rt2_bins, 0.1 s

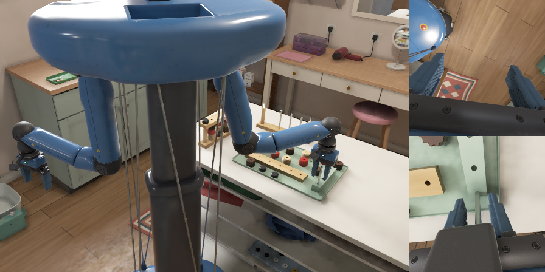R 5 -613 881, 0 0 -100, -77 -64 0, 36. L 219 472 882, 0 0 -100, 64 77 0, 94. Base. Camera -1007 152 1768, 82 -23 -52, -26 -97 2

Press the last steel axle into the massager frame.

0 128 128 128 128 128 128 255 128 128 128 128 128 128 0 128 128 128
